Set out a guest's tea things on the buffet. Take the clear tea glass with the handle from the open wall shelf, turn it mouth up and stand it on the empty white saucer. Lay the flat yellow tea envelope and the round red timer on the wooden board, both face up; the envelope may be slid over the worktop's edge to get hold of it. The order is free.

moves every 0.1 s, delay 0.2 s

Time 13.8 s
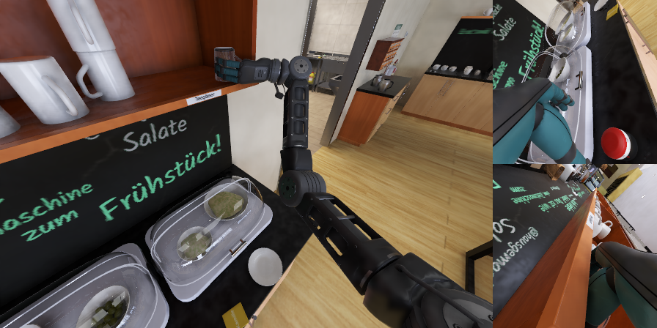C541 R484531402420487558442500419056t515512625i521583625m504583625r487583622e538590328 L372655168474595514468505405096t515512623i521394624m504394625r487393622e449602092 E455541

R508485490e496496499
R517487482t500538490r500494499e498505498
R526492473
R532496466
R535497462t498538490
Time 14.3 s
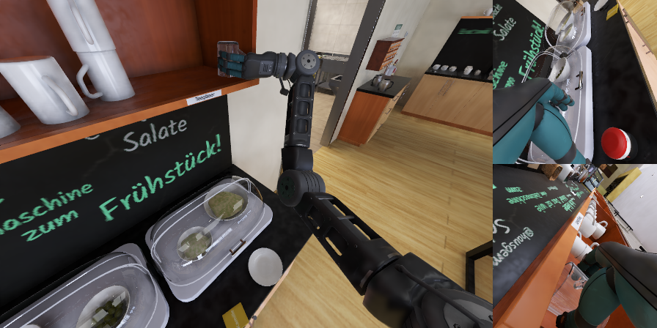C541 R489526397420487558441500419056t517512625i521583625m504582625r487581622e537590327 L372654168474595514468505405096t515512623i521394624m504394625r487393622e449602092 E455541

R536498461
R535498464
R532498468e517516500
R523499477e516512501
R511499488
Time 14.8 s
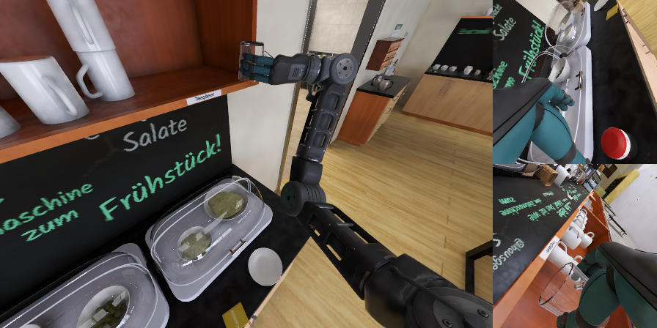C541 R506525379420487558441500419056t516512625i521583625m504582625r487582621e540600326 L372655167474595514468505405096t515512623i521394624m504394625r487393622e449602092 E455541

R502499497
hold
hold
Rt498538490 E502503
E517519
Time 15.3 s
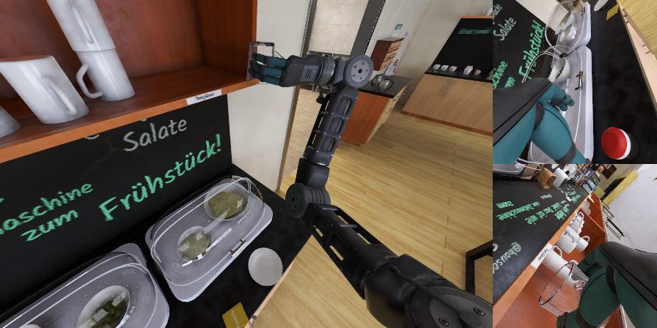C541 R510525374420487558441500419056t516512625i521583625m504582625r487582621e544602326 L372654168474595514468505405096t515512623i521394624m504394625r487393622e449602092 E455541

E544548
E572578
E587595
E581588
E556561
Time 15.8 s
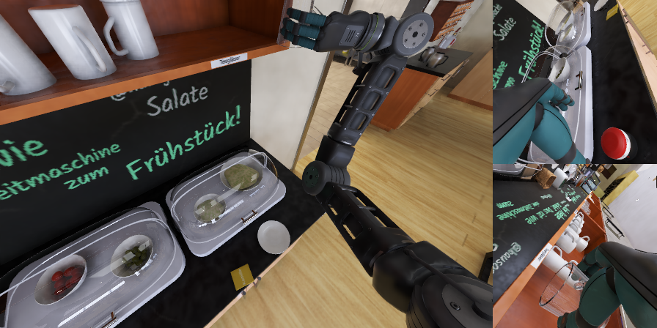C552 R535521372431487571428500430056t515512625i521583625m504582625r487582621e560599319 L363651192476595518453505412096t515512623i521394624m504394625r487393622e426598105 E465552

hold
hold
hold
hold
hold
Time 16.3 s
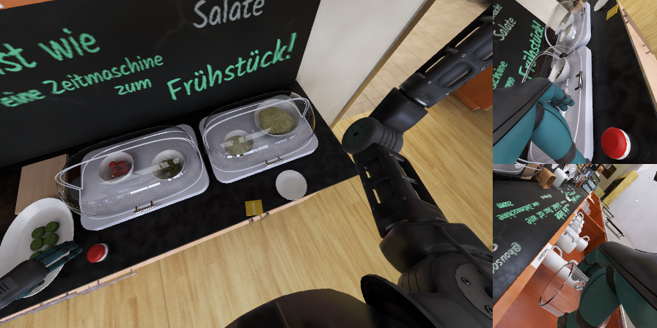C567 R567517364449487585414500449056t515512625i521583625m504582625r487582621e579594306 L358646229481595523433505426096t515512623i521394624m504394625r487393622e398594130 E479567

hold
R500509496495500504500t498538490i500479497m501487498
R500518491490500507500
R499527487486500510500
R499529486484500510500e495531486
R499531486483500511500e501534482
R500531485483499511500
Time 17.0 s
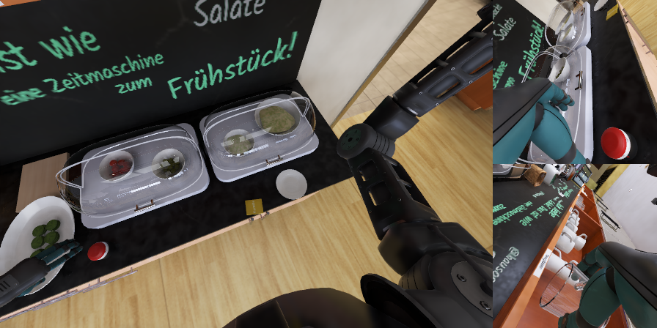C567 R567523361451493587414487450056t514511624i521583626m504583625r487582621e577601304 L358646230481595523433505426096t515512623i521394624m504394625r487393622e398594130 E479567

R500531485483499511500
R499531486483499511500
R499531486482500511500
R500531486482500511500
R500531486483500511500e496528474
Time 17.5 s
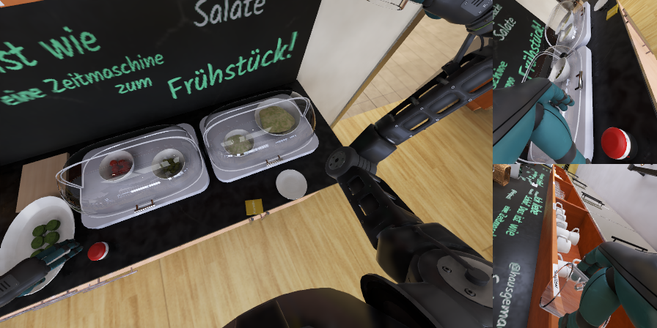C567 R567539353450509586420457458056t514511624i521583626m504582625r487582621e574616295 L358646230481595523433505426096t515512623i521394624m504394625r487393622e398594130 E479567

R500531486483500511500e501529470
R500532486483500511500e508530466
R500531486483499511500t501539490r500494500e513529462
R500532486483499511500e518528457
R500531486483499511500e519525454
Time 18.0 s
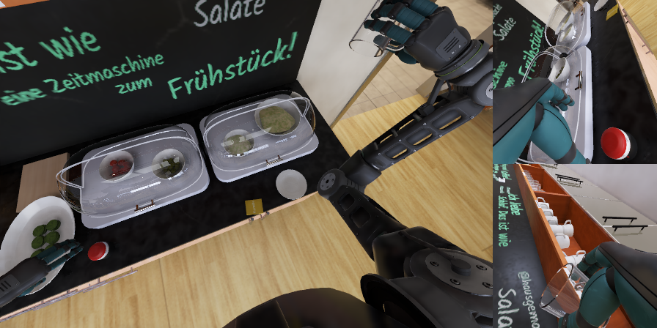C567 R567556346447524582431432476056t514511624i521583625m504582625r487582621e572630282 L358647230481595523433505426096t515512623i521394624m504394625r487393622e398594130 E479567

R500532486483500511500e518523452
R500532486483500511500e519519451
R500532486483500511500e519516449
R500532487483499512500e519511448
R501531487483500512500e519507448
